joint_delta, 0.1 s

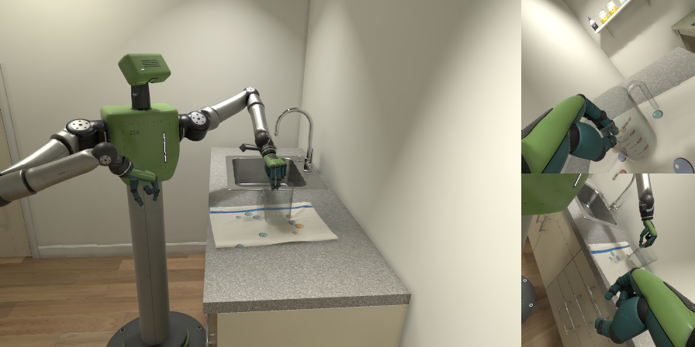R joints 65 51 -58 131 100 -69 -27, 349 -71 164, 8 10 -99, -18 98 9, 20, tips 15 22 124, 15 71 125, 6 44 74, -10 40 66, -21 39 60. L joints 49 116 -69 134 38 -13 58, 401 415 146, 36 -5 -93, -92 16 -36, 0, tips 14 -38 123, 24 -50 125, 6 -53 125, -10 -42 56, -22 -42 51. Camera 1493 -336 701, -79 50 -36, 52 86 4

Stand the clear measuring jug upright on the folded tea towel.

R500500500500500500500501t500500500i500500500m500500500r500500500l501500500 L540484450501463489514501t509463479i494519490m498517489r500500500l500500500
